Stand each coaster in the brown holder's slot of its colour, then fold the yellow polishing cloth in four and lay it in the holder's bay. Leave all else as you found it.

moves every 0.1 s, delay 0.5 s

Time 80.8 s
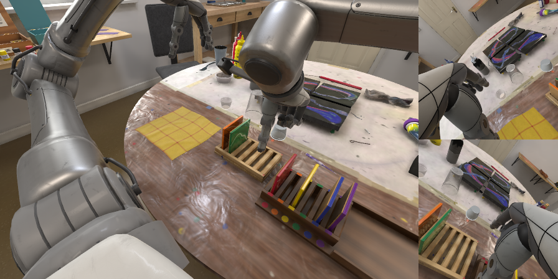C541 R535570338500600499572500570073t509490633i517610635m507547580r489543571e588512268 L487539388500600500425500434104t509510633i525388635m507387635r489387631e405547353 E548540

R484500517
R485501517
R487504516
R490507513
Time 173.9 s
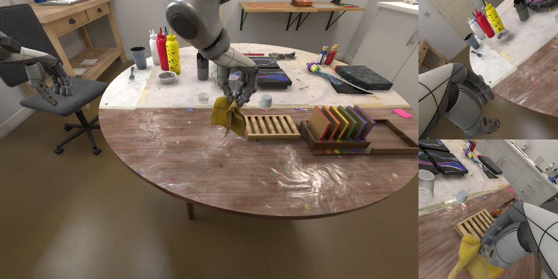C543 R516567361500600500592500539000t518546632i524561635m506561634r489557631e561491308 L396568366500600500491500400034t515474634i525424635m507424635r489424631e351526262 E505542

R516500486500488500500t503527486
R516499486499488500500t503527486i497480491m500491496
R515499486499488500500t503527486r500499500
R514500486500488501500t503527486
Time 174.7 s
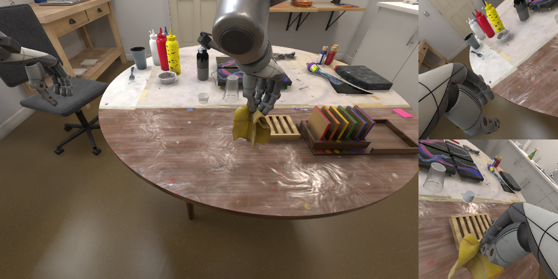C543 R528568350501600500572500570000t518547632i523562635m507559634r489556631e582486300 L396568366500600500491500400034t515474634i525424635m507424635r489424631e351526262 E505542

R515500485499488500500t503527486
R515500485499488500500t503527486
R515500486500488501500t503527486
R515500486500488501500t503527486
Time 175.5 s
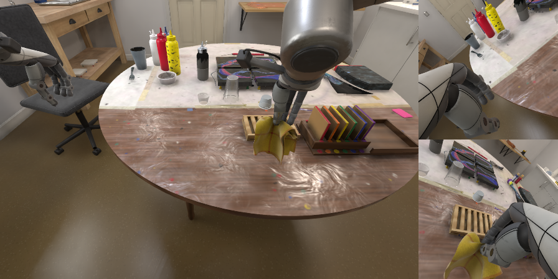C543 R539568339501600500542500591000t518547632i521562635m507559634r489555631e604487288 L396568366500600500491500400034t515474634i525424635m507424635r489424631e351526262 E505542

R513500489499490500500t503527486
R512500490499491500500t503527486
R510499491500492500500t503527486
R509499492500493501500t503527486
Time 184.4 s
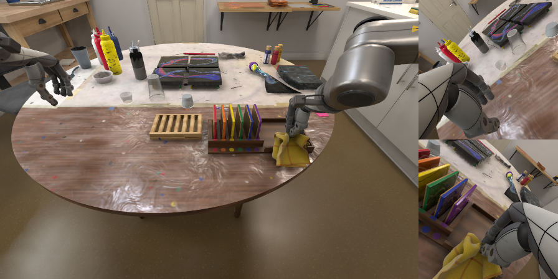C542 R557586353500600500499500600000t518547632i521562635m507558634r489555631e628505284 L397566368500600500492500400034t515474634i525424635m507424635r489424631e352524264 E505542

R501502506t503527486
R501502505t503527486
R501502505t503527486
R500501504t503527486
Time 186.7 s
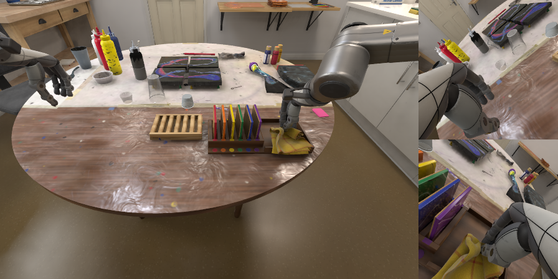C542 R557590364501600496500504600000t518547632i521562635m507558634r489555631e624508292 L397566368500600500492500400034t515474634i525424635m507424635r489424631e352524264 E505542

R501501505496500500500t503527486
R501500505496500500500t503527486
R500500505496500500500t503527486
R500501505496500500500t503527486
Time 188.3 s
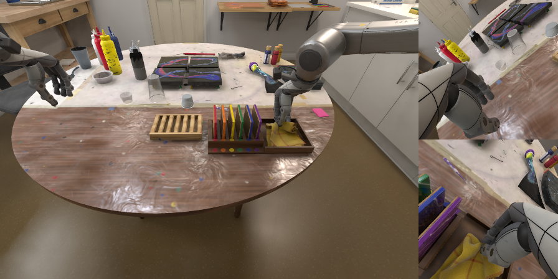C542 R557593373501596471500529596000t518547632i521562635m507558634r489555631e616514303 L397566368500600500492500400034t515474634i525424635m507424635r489424631e352524264 E505542

Rt503527486
R500499500t503527486
Rt503527486
Rt503527486
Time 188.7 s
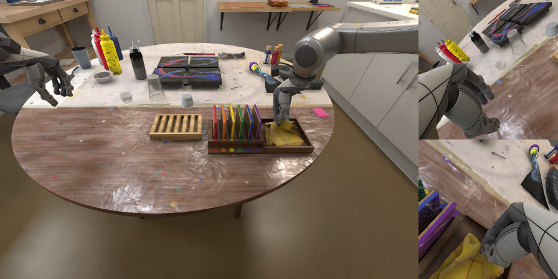C542 R556593376501594467500533594000t518547632i521562635m507558634r489555631e614516305 L397566368500600500492500400034t515474634i525424635m507424635r489424631e352524264 E505542

Rt503527486
Rt502520491i501482493m499495498r500502500
Rt500505498i502491497m500501500r500506500
R501498499t498492502i503500500m500505501r500509500
Rt498490502i502503500m500506501
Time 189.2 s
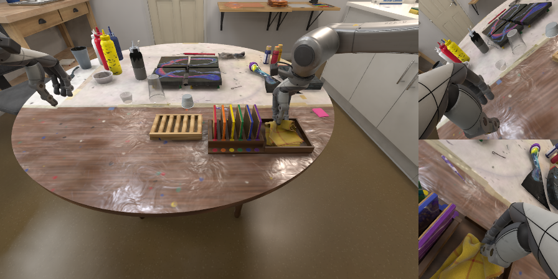C542 R556593376501594466500534594000t518547632i521562635m507558634r489555631e613516306 L397566368500600500492500400034t515474634i525424635m507424635r489424631e352524264 E505542

Rt498489502i502503500
Rt499495501
Rt500499500
Rt500499500i500501500m500501500r500502500
Rt499496500i499505500m500504500r500505500
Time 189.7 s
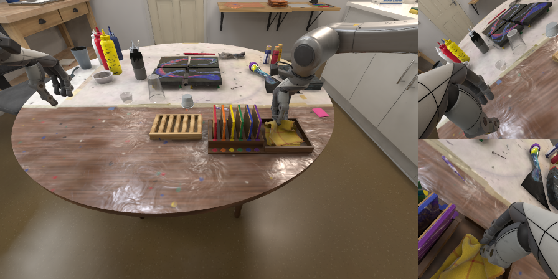C542 R556593376501594466500534594002t517543633i524561635m506562635r489562631e613516306 L397566368500600500492500400034t515474634i525424635m507424635r489424631e352524264 E505542

R500499498t500499500i499502500m500501500r500502500
Rt500497500i500504500m500503500r500503500
R500498498t499495500i500505500m500506500r500506500
R501497499t499492500i500508500m500508500r500508500
R501497500r500506500
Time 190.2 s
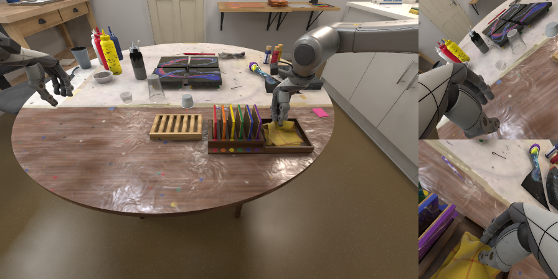C542 R556593376501594466500534594014t516536634i525565635m506565635r489565631e613516306 L397566368500600500492500400034t515474634i525424635m507424635r489424631e352524264 E505542

R501496501m500503500
R501494502
R500492503
R500491504
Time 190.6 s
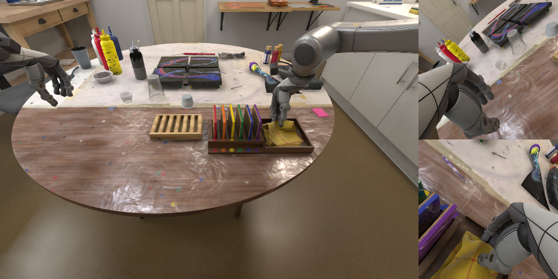C542 R556593376501594466500534594025t515531634i525571635m506571635r489572631e613516306 L397566368500600500492500400034t515474634i525424635m507424635r489424631e352524264 E505542

R501492503
R502494502
R501492501e496496501
R501488501
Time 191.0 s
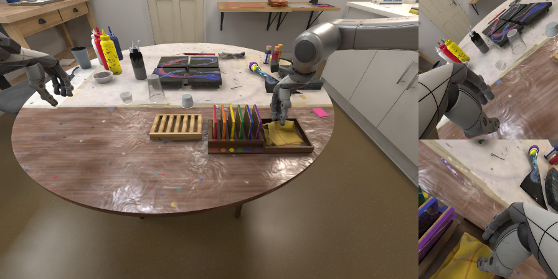C542 R556591377501594466500534594034t515526634i525575635m506576635r489576631e613516306 L397566368500600500492500400034t515474634i525424635m507424635r489424631e352524264 E505542

R501485500
R502484500
R502485499
R502485498
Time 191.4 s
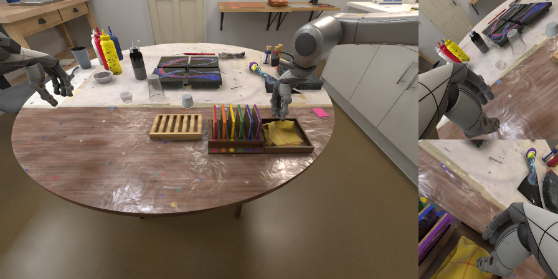C542 R556588378501594466500534594034t515526634i525575635m506576635r489576631e612515306 L397566368500600500492500400034t515474634i525424635m507424635r489424631e352524264 E505542

R502486497
R502486497
R502489497
R502492497
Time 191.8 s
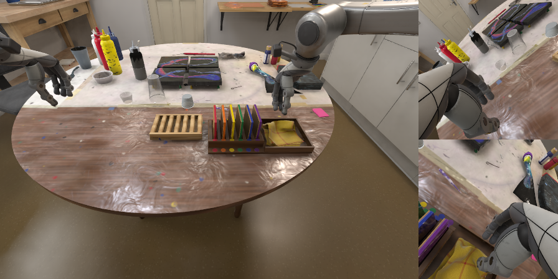C542 R556582379501594466500534594034t515526634i525575635m506576635r489576631e612512305 L397566368500600500492500400034t515474634i525424635m507424635r489424631e352524264 E505542

hold
hold
R501499499
hold
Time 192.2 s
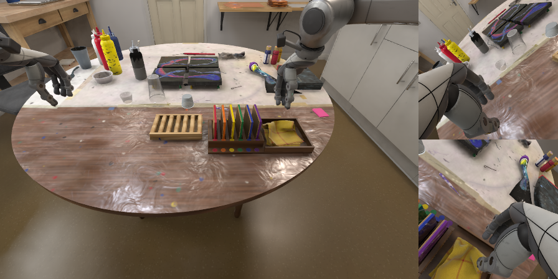C542 R557577378501594466500534594034t515526634i525575635m506576635r489576631e612510304 L397566368500600500492500400034t515474634i525424635m507424635r489424631e352524264 E505542

Rt500502500i500499500m500499500r500498500
R501500498t500505499
R502502496502500500500t501509498i500496499m500498499r500495500
R503503494504500500500t500503500i500498500m500498500r500498500
R503504491505500500500t500503500i500495500m500495500r500495500
R504505489506500500500t501505501i500493501m500492501r500495500
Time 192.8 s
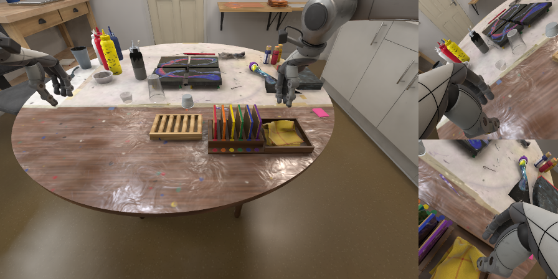C542 R557575378501594466500534594034t515526634i525575635m506576635r489576631e612509303 L397566368500600500492500400034t515474634i525424635m507424635r489424631e352524264 E505542

R505506487507500501500t500502500i500496500m500496500r500495500
R505506487508500501500t500503500i500495500m500495500r500495500
R505506488508500500500t500503500i500494500m500495500r500495500
R505505487508500500500r500495500e509495487
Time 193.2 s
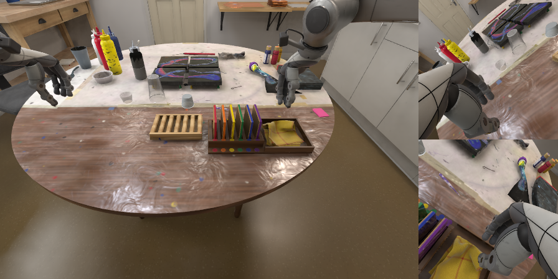C542 R558576377501595469500531595024t516533633i525572635m506574635r489572631e614509302 L397566368500600500492500400034t515474634i525424635m507424635r489424631e352524264 E505542

R504506487508500500500t500503501i500496500m500496500
R504507487508500500500t500501499i500498499m500499499
R504508488508500500500t501507498i500495498m500497499
R504509490508500500500t500501500i500499500m501500500
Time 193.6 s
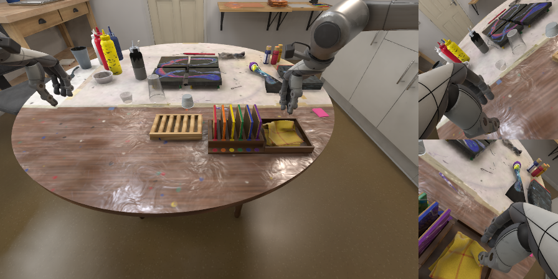C542 R559579372500598478500522598016t516535634i525567635m506567635r489566631e620508296 L397566368500600500492500400034t515474634i525424635m507424635r489424631e352524264 E505542

R504511492507500500500t500505499i500498500m500499500
R502511495504500501500t500508498i499496499m500498499
R501509498t500498500i500502500m500500501
R501506500500500500500t499496502m500500501
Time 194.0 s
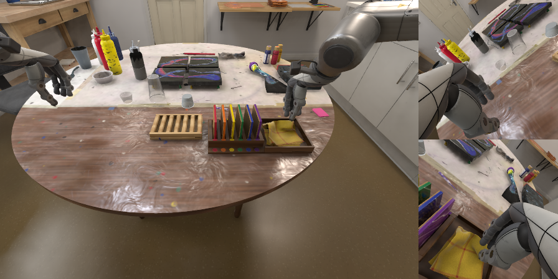C542 R561582368501600490500510600006t517539634i525561635m506562635r489561631e624506291 L397566368500600500492500400034t515474634i525424635m507424635r489424631e352524264 E505542

R500504501
R500502500
hold
R501499499
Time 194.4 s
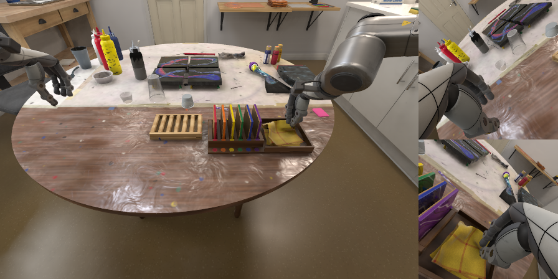C542 R562586366500600500500500600000t518545633i524557635m506560635r489561631e627507288 L397566368500600500492500400034t515474634i525424635m507424635r489424631e352524264 E505542

hold
hold
R500500500
hold
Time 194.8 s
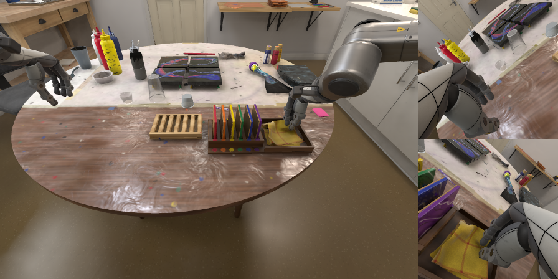C542 R562589366500600500500500600004t517541635i525561635m506560636r489561631e626508289 L397566368500600500492500400034t515474634i525424635m507424635r489424631e352524264 E505542

R500501502
R500502503
R500503504
R500503504
R501503504
R501503504
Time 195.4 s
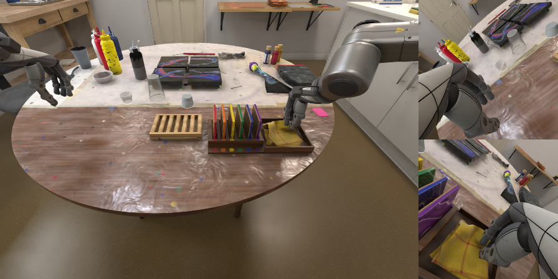C542 R562589366500600500500500600004t517541635i525561635m506560636r489561631e626508289 L397566368500600500492500400034t515474634i525424635m507424635r489424631e352524264 E505542

R501503504
R501502504
R500502504
R500503503
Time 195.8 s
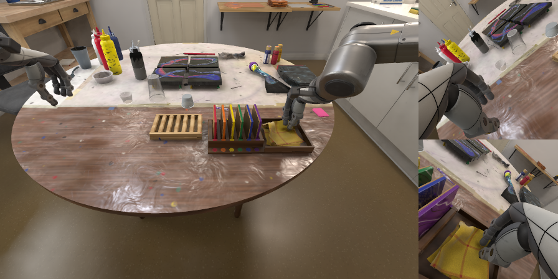C542 R562590368500600500500500600004t517541635i525561635m506560636r489561631e626509290 L397566368500600500492500400034t515474634i525424635m507424635r489424631e352524264 E505542

R500503503
R500503504
R500503504
R500504503
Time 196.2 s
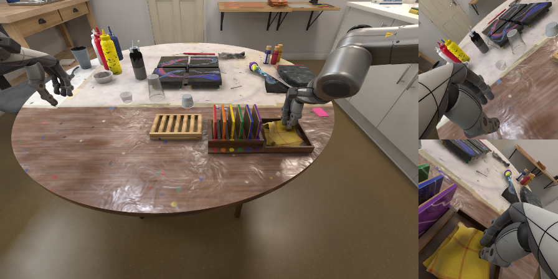C542 R562592370500600500500500600004t517541635i525561635m506560636r489561631e625510292 L397566368500600500492500400034t515474634i525424635m507424635r489424631e352524264 E505542

R501504503
R501504503
R501504502
R501504501
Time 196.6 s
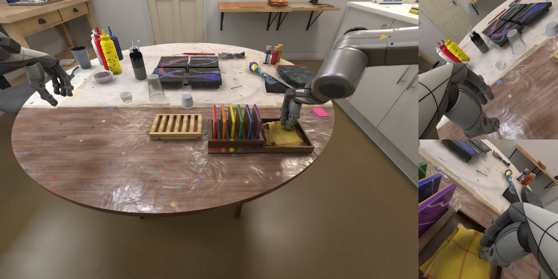C542 R562593372500600500500500600004t517541635i525561635m506560636r489561631e624511293 L397566368500600500492500400034t515474634i525424635m507424635r489424631e352524264 E505542

R501504501e497500504
R500503500
hold
R501501499m500501500
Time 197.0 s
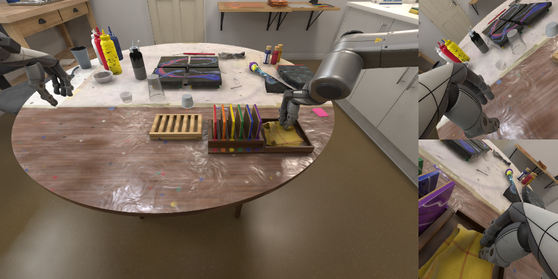C542 R562595374500600500500500600004t517541635i525561635m506560636r489561631e623512295 L397566368500600500492500400034t515474634i525424635m507424635r489424631e352524264 E505542

Ri500501501
R501499499t500500499
hold
hold
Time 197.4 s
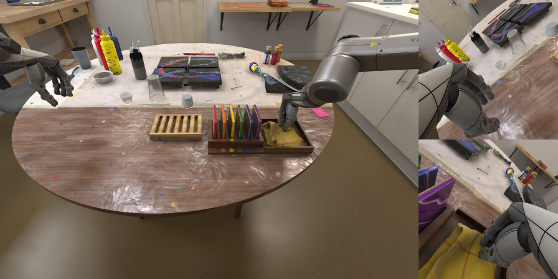C542 R562597375500600500500500600003t517541635i525560635m506560635r489561631e623513296 L397566368500600500492500400034t515474634i525424635m507424635r489424631e352524264 E505542

hold
Ri501501500
hold
hold
R501499500i500501501
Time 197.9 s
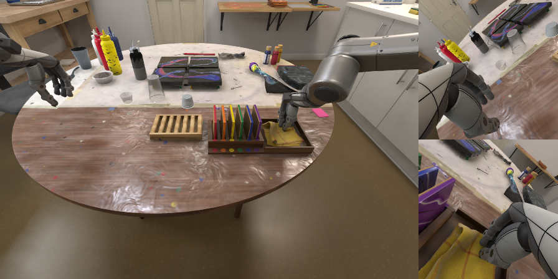C542 R562597375500600500500500600004t517541634i524560635m506560635r489561631e623513296 L397567368500600500492500400034t515474634i525424635m507424635r489424631e352524264 E505542

R501498500
R500495499
R500492499i500501500
R500490498
R501490497
R500490497
R498490497i500499500
R496491496
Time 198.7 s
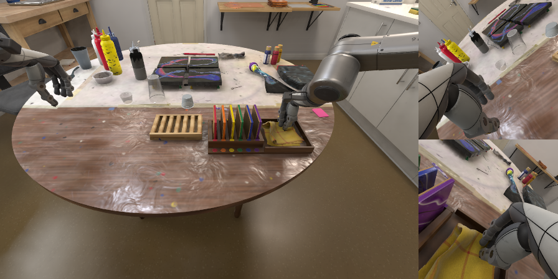C542 R562596375500600500500500600004t517541634i525561636m506561635r489561631e623512296 L397567368500600500492500400034t515474634i525424635m507424635r489424631e352524264 E505542

R495493494
R494495493
R495496494
R496498495
